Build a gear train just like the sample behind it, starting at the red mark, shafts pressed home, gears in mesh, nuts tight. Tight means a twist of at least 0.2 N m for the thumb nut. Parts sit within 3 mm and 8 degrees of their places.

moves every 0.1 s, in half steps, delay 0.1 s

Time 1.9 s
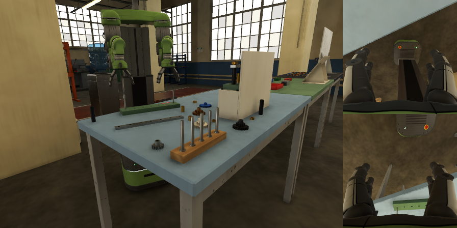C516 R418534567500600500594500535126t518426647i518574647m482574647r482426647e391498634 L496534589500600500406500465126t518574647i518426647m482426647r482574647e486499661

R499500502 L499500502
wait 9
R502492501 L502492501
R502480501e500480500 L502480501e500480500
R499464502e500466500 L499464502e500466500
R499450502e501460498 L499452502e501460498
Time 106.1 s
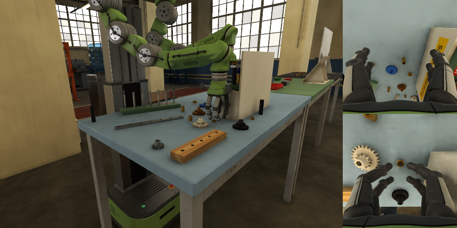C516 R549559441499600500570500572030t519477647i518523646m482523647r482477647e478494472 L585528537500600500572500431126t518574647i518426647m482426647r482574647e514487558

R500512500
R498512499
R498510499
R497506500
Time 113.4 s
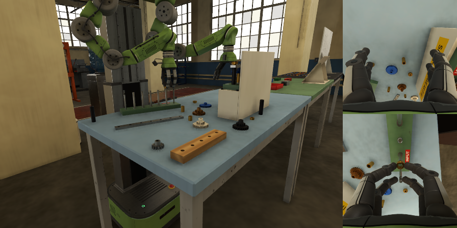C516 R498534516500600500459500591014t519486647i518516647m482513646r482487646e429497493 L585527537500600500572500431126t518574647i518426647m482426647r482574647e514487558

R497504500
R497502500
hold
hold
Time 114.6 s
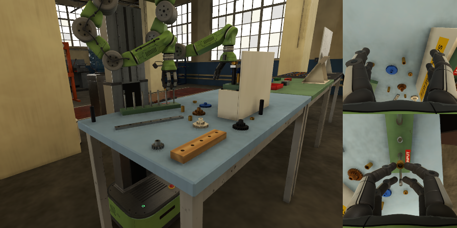C516 R498537516500600500459500591014t519486647i518516646m482513646r482487646e429499493 L585528537500600500572500431126t518574647i518426647m482426647r482574647e514487558

R498526499
R498532499
R498534499t500502500i500497500m500499500r500501500
R498536499t500504499i500494499m500496499r500504499
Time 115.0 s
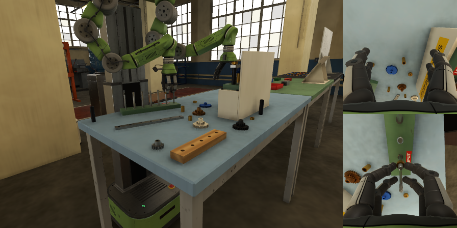C516 R499544516500600500459500591014t519486647i518517647m482513646r482487646e428502493 L585528537500600500572500431126t518574647i518426647m482426647r482574647e514487558

R497538500i500492497m500495498r500505498
R497538500i500494498m500497499r500503499
R497536500t500502499i500495498m500500499r500500499
R497530500i500497499m500502501r500498501
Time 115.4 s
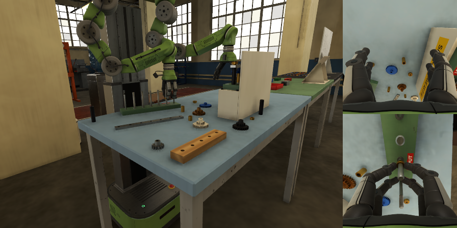C516 R499551516500600500459500591013t519487647i518516647m482509645r482491645e427506492 L585528537500600500572500431126t518574647i518426647m482426647r482574647e514487558

R498522499t500501499m500503501r500497501
R498510499i500498499
Rr500498501
R497500500t500501500i500497499r500499500
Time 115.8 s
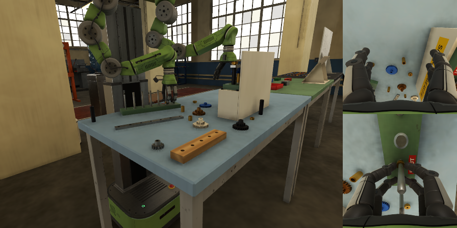C516 R499555516500600500459500591014t519487646i518517647m482512646r482488646e426507492 L585528537500600500572500431126t518574647i518426647m482426647r482574647e514487558

Rt500503499i500494498m500498499r500502499
Rt500504499i500493498m500497499r500504499
Rr500503499
Rt500503499i500495499r500501500
Rt500501499i500499499m500501500r500499500
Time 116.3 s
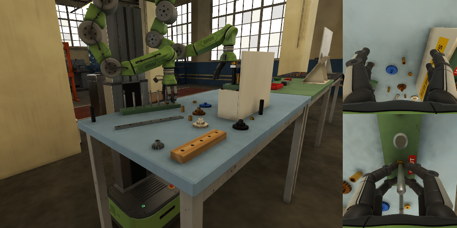C516 R498555516500600500459500591013t519487646i518516646m482510645r482491645e426507492 L585528537500600500572500431126t518574647i518426647m482426647r482574647e514487558

Rt500499500i500501500m500502501r500497501
Rt500498500i500502500m500503501
Rt500498500i500502500m500504500r500496500
Rt500497500i500503500m500504500r500496500
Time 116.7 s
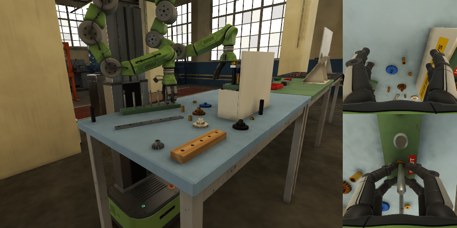C516 R498555516500600500459500591016t519486646i518518647m482512645r482489646e426507492 L585528537500600500572500431126t518574647i518426647m482426647r482574647e514487558

Rt500494500i500506500m500507500r500493500
Rt500493500m500508501r500491501
Ri500503500m500507501
Rt500497500m500505501r500495501
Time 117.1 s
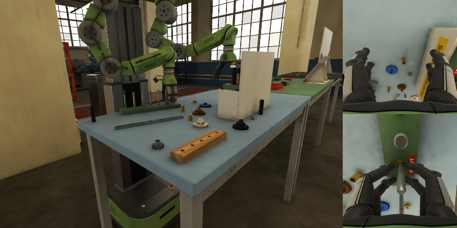C516 R498555516500600500459500591028t519479646i518523647m482519646r482481646e426507492 L585528537500600500572500431126t518574647i518426647m482426647r482574647e514487558

R497496500
R497486500
R498474499m500501500r500499500
R497456500
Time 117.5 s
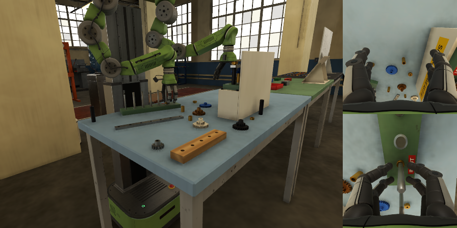C516 R498553516500600500459500591030t519477646i518523647m482522646r482478647e426506492 L585528537500600500572500431126t518574647i518426647m482426647r482574647e514487558

R499442502
R499434502
R497432500
R500434497
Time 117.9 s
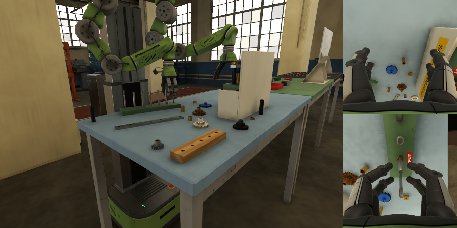C516 R498541516501600501459500591030t519477646i518523647m482523646r482477646e428500493 L585528537500600500572500431126t518574647i518426647m482426647r482574647e514487558

R505438486
R515458459
R528482431
R536498417
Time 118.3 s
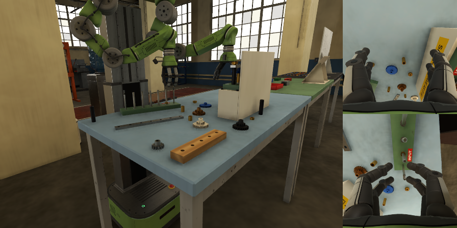C516 R501530510500600501459499591030t519477646i518523647m482523646r482477646e431494493 L585527537500600500572500431126t518574647i518426647m482426647r482574647e514487558

R538504411
R536516410
R534530413
R535538414
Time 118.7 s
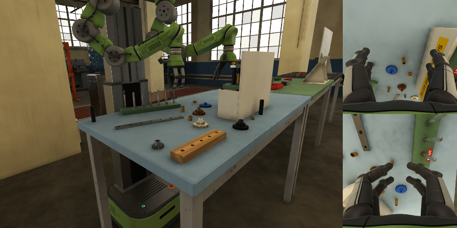C516 R510533489499600501459499591030t519477646i518523647m482523646r482477646e437495492 L585528537500600500572500431126t518574647i518426647m482426647r482574647e514487558

R535540414
R534540416
R534540416
R534540416
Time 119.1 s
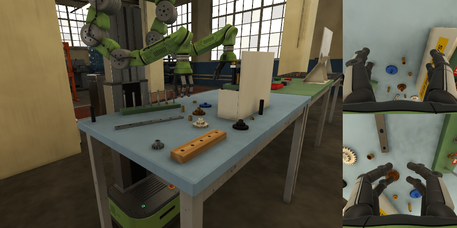C516 R518542470499600501459499591030t519477646i518523647m482523646r482477646e446498488 L585528537500600500572500431126t518574647i518426647m482426647r482574647e514487558

R534540420
R527544436
R519548454
R511542471
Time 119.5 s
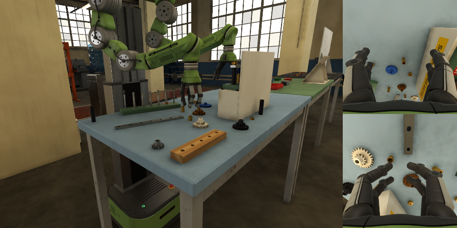C516 R524550457499600501459498591030t519477646i518523647m482523646r482477646e453500483 L585528537500600500572500431126t518574647i518426647m482426647r482574647e514487558

R506532485
R502518494
hold
R498498499498502499500
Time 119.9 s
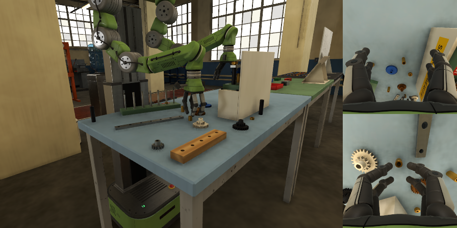C516 R526556454500600501459499591030t519477646i518523647m482523646r482477646e454501482 L585528537500600500572500431126t518574647i518426647m482426647r482574647e514487558

R497498500
hold
hold
R497504500e503512500
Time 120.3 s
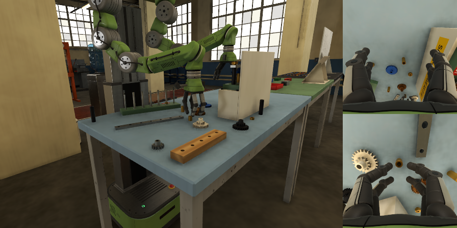C516 R526556454500600500459500591030t519477646i518523647m482523646r482477646e454501482 L585528537500600500572500431126t518574647i518426647m482426647r482574647e514487558

R499510502500498500500
R499514502
R500512500 L497498500
R498512499
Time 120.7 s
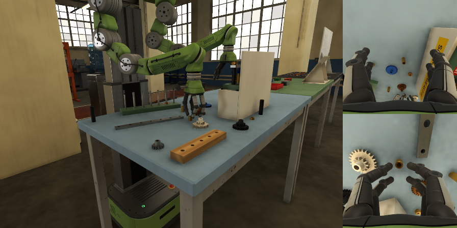C516 R526559454500600500459500591030t519477646i518523647m482523646r482477646e454503482 L585528537500600500572500431126t518574647i518426647m482426647r482574647e514487558

R498510499
R497506500
hold
hold
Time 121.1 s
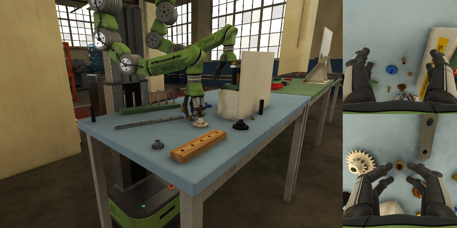C516 R526560454500600500459500591030t519477646i518523647m482523646r482477646e454503482 L585528537500600500572500431126t518574647i518426647m482426647r482574647e514487558

hold
R497500500t500503500i500497500m500498500r500502500
Rt500505500i500495500m500496500r500505500
Ri500495500
Rt500505500i500495500m500496500r500505500
Rt500505500i500495500m500496500r500505500
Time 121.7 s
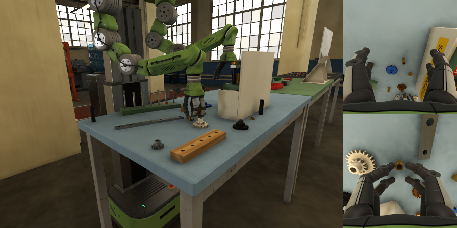C516 R526560454500600500459500591019t519483646i518518647m482518646r482482646e454503482 L585528537500600500572500431126t518574647i518426647m482426647r482574647e514487558

Rm500496500
Rt500501499i500497499m500498499r500502499
Rt500505498i500491497m500493497r500507497
Rt500509496i500485494m500488495r500513495
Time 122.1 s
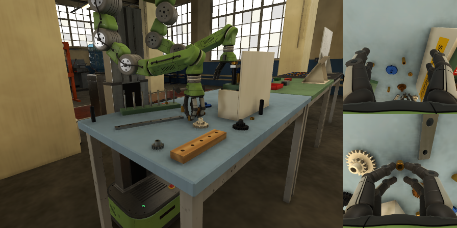C516 R526560454500600500459500591015t519485646i518516646m482515645r482486646e454503482 L585528537500600500572500431126t518574647i518426647m482426647r482574647e514487558

Rt500511496i500484494m500486495r500514495
Rt500511496i500485494r500511496
Rt500512496
Rt500510496i500486495m500495498r500505498
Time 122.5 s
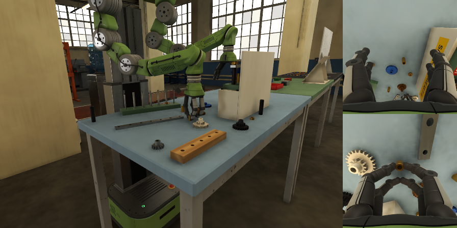C516 R526560454500600500459500591012t519486646i518514646m482507643r482495643e454503482 L585528537500600500572500431126t518574647i518426647m482426647r482574647e514487558

Rt500509497i500488496m500497499r500503499
Rt500507498i500490497m500499500r500501500
Rt500505498i500492497m500501501r500499501
Rt500504498i500494498m500503501r500497501
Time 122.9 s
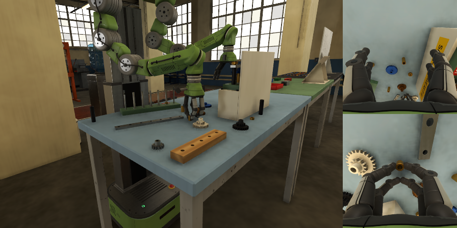C516 R526560454500600500459500591012t519486647i518515647m482508644r482494644e454503482 L585528537500600500572500431126t518574647i518426647m482426647r482574647e514487558

R497496500t500502499i500496499m500504502r500495502
R498490499i500497499m500505501
R498482499m500504501r500496501
R496478502m500502500r500499500
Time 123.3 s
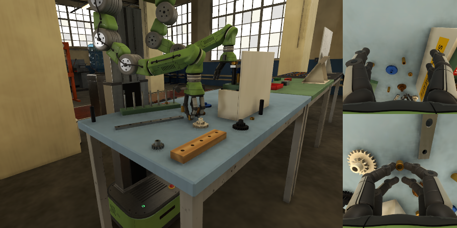C516 R526558454500600500459500591014t519485647i518515647m482512645r482489645e454503482 L585528537500600500572500431126t518574647i518426647m482426647r482574647e514487558

R495476504t500504499i500495498m500499500r500501500
R492474507t500506498i500492497m500496499r500504499
R488474513i500491497m500495499
R479472522t500506498r500504499
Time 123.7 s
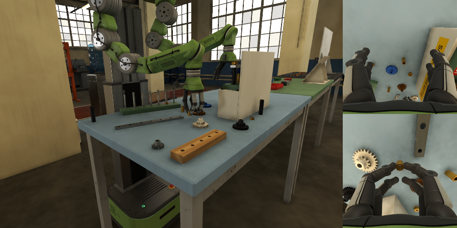C516 R525553455500600500459500591013t519486647i518515647m482510645r482491645e453502483 L585528537500600500572500431126t518574647i518426647m482426647r482574647e514487558

R469468532t500505499i500493498m500499500r500501500
R458462544t500504499i500495499m500502501r500498501
R449458552t500503499i500496499m500503501r500497501
R444454556i500496499m500504501r500496501
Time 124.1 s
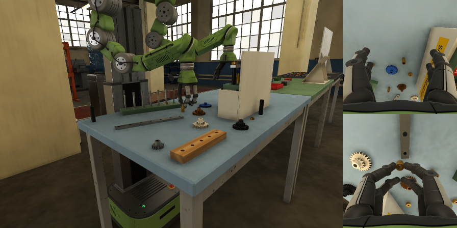C516 R515544465501600500459500591013t519486647i518515647m482510645r482491645e444501487 L585528537500600500572500431126t518574647i518426647m482426647r482574647e514487558

R443452557t500502499i500496499
R443452560i500497499m500503501r500497501
R443452560
R442454562t500502499
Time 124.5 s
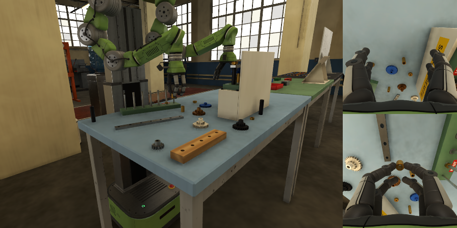C516 R505535476501600500459501591014t519486647i518516647m482513646r482488646e432497492 L585528537500600500572500431126t518574647i518426647m482426647r482574647e514487558

R441458563
R439472567m500501500r500499500
R434488570i500498499
R434496570
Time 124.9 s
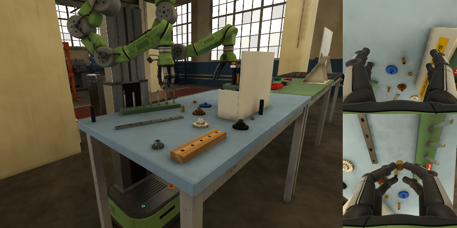C516 R490528492501600499459501591014t519486647i518516647m482514646r482487646e419494493 L585528537500600500572500431126t518574647i518426647m482426647r482574647e514487558

R436500567i500496499m500499500r500501500
R445504559t500503499i500494498m500498499r500503499
R453504550t500504499i500493498m500496499r500504499
R466506537m500497499r500503499
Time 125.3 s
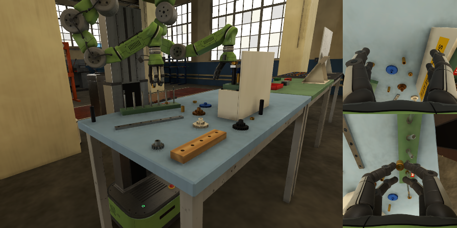C516 R480529503501600500459501591013t519486647i518515647m482512645r482489646e410494489 L585528537500600500572500431126t518574647i518426647m482426647r482574647e514487558

R475508524i500495498m500499500r500501499
R488506513t500503499i500496498m500501500r500499500
R494502505i500497499m500502501r500498501
Rt500502499
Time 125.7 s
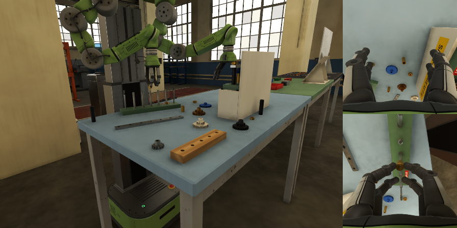C516 R477530506500600500459500591013t519486647i518515647m482512645r482490645e408495487 L585528537500600500572500431126t518574647i518426647m482426647r482574647e514487558

Ri500497499m500502501r500498501
Re496476499
Ri500497499
R499500502m500501500r500499500
R499504502i500498499r500499500
R500508503
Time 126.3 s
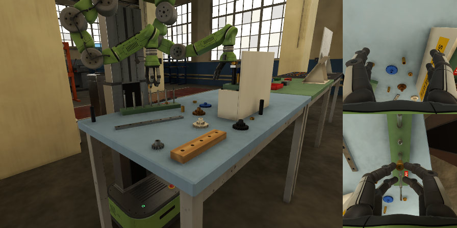C516 R477530506500600500459500591014t519486647i518515647m482514646r482488646e408496487 L585528537500600500572500431126t518574647i518426647m482426647r482574647e514487558

R499510502i500497499e498500499
R499510502t500503499i500495498m500498499r500502499
R499510502t500504499i500493498m500497499r500503499
R498508499
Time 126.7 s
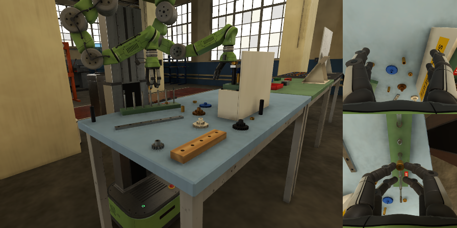C516 R477532507500600500459500591013t519486647i518515647m482513645r482488646e408496487 L585528537500600500572500431126t518574647i518426647m482426647r482574647e514487558

Rm500497499r500503499
Rm500499500r500501500
Rt500503499i500496499r500499500
Rm500502501
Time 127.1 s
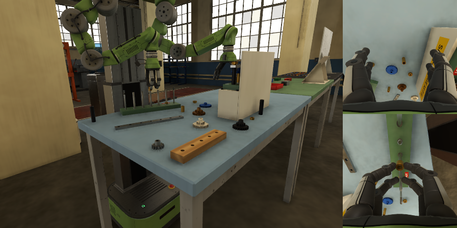C516 R477533506500600500459500591013t519486647i518515647m482511645r482490645e407497487 L585528537500600500572500431126t518574647i518426647m482426647r482574647e514487558

Rt500502499i500497499r500498501
Rm500502501r500498501
R499500502m500502500
Ri500498499
Rr500499500
hold
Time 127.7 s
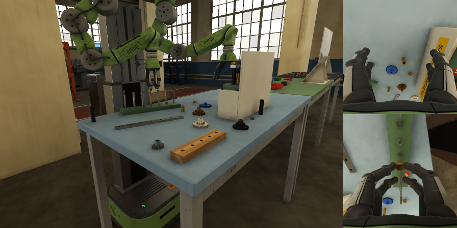C516 R477533507500600500459500591014t519486647i518516647m482514646r482488646e407497487 L585528537500600500572500431126t518574647i518426647m482426647r482574647e514487558

R498500503i500496499m500499500r500500499
R498502503t500504499i500494498m500498500r500502499
R499504502i500493498m500496499r500503499
R500506500t500505498r500503499
R497506500t500504498m500498499
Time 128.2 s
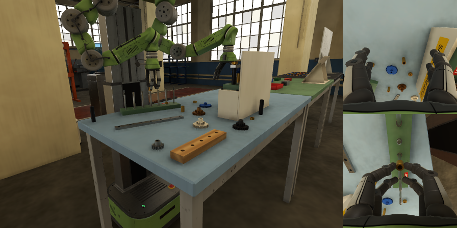C516 R477534507500600500459500591013t519486647i518515647m482511645r482489645e408498487 L585528537500600500572500431126t518574647i518426647m482426647r482574647e514487558

R497508500i501495498m500501500r500499500
R499510502t500502499i501496499m500502501r500498501
R498518499
R498528499t500504499i501495498m500500501r500501500
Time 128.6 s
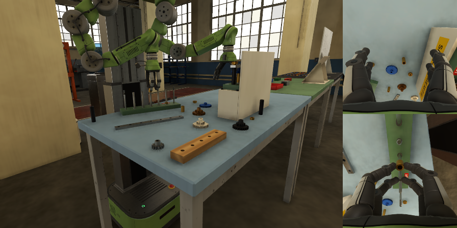C516 R477537507500600500459500591013t519486646i518515647m482512645r482489645e407499486 L585528537500600500572500431126t518574647i518426647m482426647r482574647e514487558

R497536500i501493498m500498499
R499536502i501494498m500498499
R499536502t500503499m500500499
R498536499i501496499m500502500r500499500
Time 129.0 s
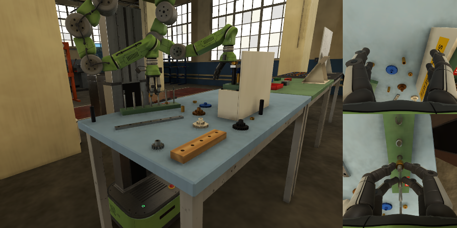C516 R477545507500600500459500591013t519486647i518515647m482510645r482490645e406504486 L585528537500600500572500431126t518574647i518426647m482426647r482574647e514487558

R498538499t500502499i501497499r500498501
R500536500i501497499m500502501
R499530502i501497499r500498501
R499522502t500503499i501496499r500499500
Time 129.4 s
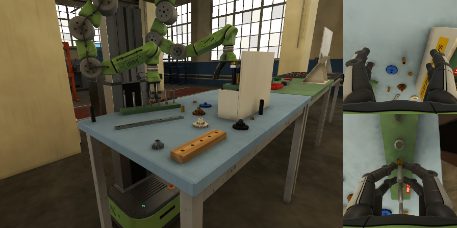C516 R477552507500600500459500591014t519486647i518515647m482513646r482488646e405506486 L585528537500600500572500431126t518574647i518426647m482426647r482574647e514487558

R498512499i501495498m500499500r500501499
Ri501495498
Ri501495498
hold
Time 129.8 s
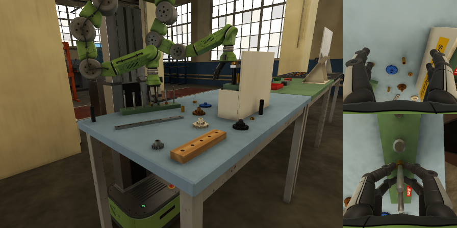C516 R477554507500600500459500591013t519486647i518515647m482512646r482489645e404507486 L585528537500600500572500431126t518574647i518426647m482426647r482574647e514487558

Rt500504499i501495499
Ri501495499
Rt500503499i501496499
Rt500501500i500498499
R499500502t500499500i500500499m500501500r500499500
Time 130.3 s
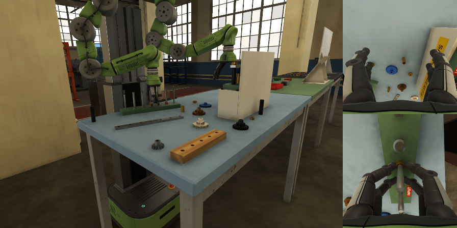C516 R477554507500600500459500591013t519486647i518516647m482512646r482489645e404507486 L585528537500600500572500431126t518574647i518426647m482426647r482574647e514487558

Rt500498500i500501500m500502500r500498500
Rt500497500i500502500m500503500r500497500
Rt500497500i500503500m500503500r500497500
Rt500494500i500506500m500506501r500493501
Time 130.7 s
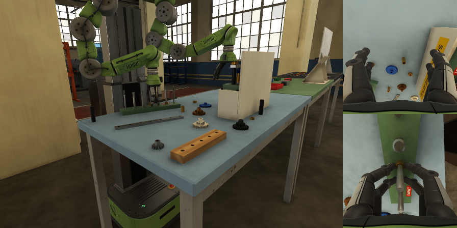C516 R477554507500600500459500591018t519483647i518517647m482514646r482487645e404507486 L585528537500600500572500431126t518574647i518426647m482426647r482574647e514487558

Rt500494500m500508501r500492501
Rr500492501
hold
hold
